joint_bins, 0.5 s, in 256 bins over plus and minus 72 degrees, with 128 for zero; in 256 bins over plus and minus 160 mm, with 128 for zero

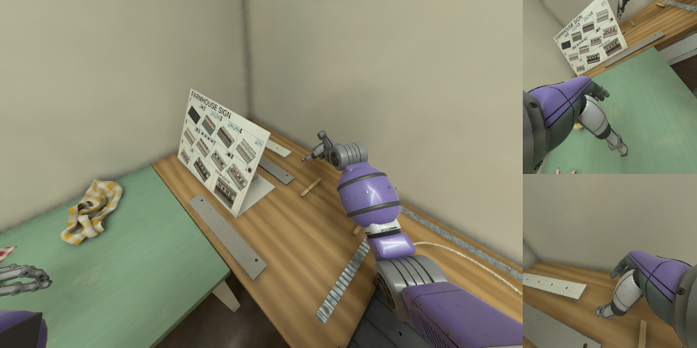R joints 53 16 -13 85 11 -58 69, 678 -188 66, 43 50 -75, 75 -66 0, 44, tips 15 6 124, 15 88 125, 6 43 74, -10 40 66. L joints -32 33 72 122 96 -83 -52, 191 458 108, 0 0 -100, -86 50 0, 96, tips 15 12 123, 21 -106 124, 4 -106 125, -13 -107 122. Torso joints 441. Base. Head 0 47. Camera 162 0 501, 69 0 -73, 0 -100 0

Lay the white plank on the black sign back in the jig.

132 124 125 119 119 135 140 117 128 128 128 128 128 128 128 128 128 128 128 128 128 128 128 128 128 128 128 255 128 128 128 128 128 128 128 128 128 128 128 128 128 128 128 128 128 128
